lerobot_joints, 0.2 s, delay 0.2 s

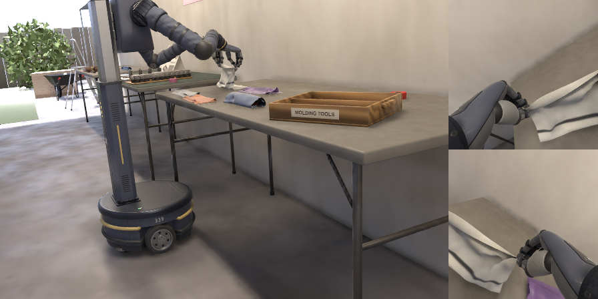R joints 44 36 -58 111 16 -73 64, 575 -111 936, 21 11 -97, 98 0 22, 0, tips 16 45 122, 21 53 124, 4 55 125, -13 50 122, -27 51 109. L joints 31 26 -39 111 10 -76 47, 580 112 937, 22 -11 -97, -98 0 -22, 0, tips 15 -40 126, 21 -53 126, 3 -49 127, -13 -47 122, -27 -49 109. Torso joints 735. Base. Camera -506 -2321 1086, 39 89 -25, 90 -42 -8
{"right_j1.pos": 43.7, "right_j2.pos": 35.8, "right_j3.pos": -57.6, "right_j4.pos": 111.5, "right_j5.pos": 15.7, "right_j6.pos": -73.5, "right_j7.pos": 63.7, "right_grip.pos": 0, "right_thumb_x.pos": 16.1, "right_thumb_y.pos": 45.1, "right_thumb_z.pos": 121.7, "right_index_x.pos": 21.0, "right_index_y.pos": 53.1, "right_index_z.pos": 124.5, "right_middle_x.pos": 3.9, "right_middle_y.pos": 54.7, "right_middle_z.pos": 125.5, "right_ring_x.pos": -12.7, "right_ring_y.pos": 49.7, "right_ring_z.pos": 121.9, "right_little_x.pos": -27.2, "right_little_y.pos": 51.3, "right_little_z.pos": 109.3, "left_j1.pos": 31.0, "left_j2.pos": 25.8, "left_j3.pos": -39.4, "left_j4.pos": 110.7, "left_j5.pos": 10.3, "left_j6.pos": -76.5, "left_j7.pos": 47.3, "left_grip.pos": 0, "left_thumb_x.pos": 14.6, "left_thumb_y.pos": -39.5, "left_thumb_z.pos": 125.6, "left_index_x.pos": 21.1, "left_index_y.pos": -53.4, "left_index_z.pos": 126.4, "left_middle_x.pos": 3.1, "left_middle_y.pos": -49.4, "left_middle_z.pos": 126.5, "left_ring_x.pos": -12.6, "left_ring_y.pos": -46.9, "left_ring_z.pos": 121.9, "left_little_x.pos": -27.2, "left_little_y.pos": -49.0, "left_little_z.pos": 109.4, "t1.pos": 735.3, "forward.pos": 0.0, "left.pos": 0.0, "turn_left.pos": 0.0}

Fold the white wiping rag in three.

{"right_j1.pos": 45.4, "right_j2.pos": 32.4, "right_j3.pos": -57.8, "right_j4.pos": 102.0, "right_j5.pos": 19.0, "right_j6.pos": -70.4, "right_j7.pos": 60.3, "right_grip.pos": 0, "right_thumb_x.pos": 16.9, "right_thumb_y.pos": 53.7, "right_thumb_z.pos": 118.2, "right_index_x.pos": 19.9, "right_index_y.pos": 47.0, "right_index_z.pos": 122.5, "right_middle_x.pos": 3.9, "right_middle_y.pos": 49.8, "right_middle_z.pos": 122.8, "right_ring_x.pos": -12.7, "right_ring_y.pos": 49.6, "right_ring_z.pos": 121.9, "right_little_x.pos": -27.1, "right_little_y.pos": 51.2, "right_little_z.pos": 109.3, "left_j1.pos": 33.9, "left_j2.pos": 23.4, "left_j3.pos": -39.6, "left_j4.pos": 101.3, "left_j5.pos": 13.3, "left_j6.pos": -73.7, "left_j7.pos": 44.5, "left_grip.pos": 0, "left_thumb_x.pos": 16.7, "left_thumb_y.pos": -61.9, "left_thumb_z.pos": 117.0, "left_index_x.pos": 19.8, "left_index_y.pos": -40.3, "left_index_z.pos": 121.3, "left_middle_x.pos": 4.1, "left_middle_y.pos": -42.4, "left_middle_z.pos": 123.0, "left_ring_x.pos": -12.6, "left_ring_y.pos": -47.6, "left_ring_z.pos": 121.9, "left_little_x.pos": -27.6, "left_little_y.pos": -49.5, "left_little_z.pos": 109.4, "t1.pos": 735.3, "forward.pos": 0.1, "left.pos": 0.0, "turn_left.pos": 0.0}
